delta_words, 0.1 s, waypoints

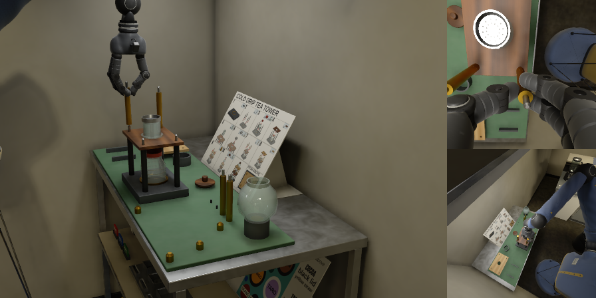R -298 314 1587, -4 100 -1, -91 -5 -40, 2, tips 0 -14 176, 15 6 177, -15 15 178. Base. Camera 643, 0 31 95, 100 -1 0

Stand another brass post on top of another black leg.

R down 2 close 2t500511496i500500500m500483492 B500501500
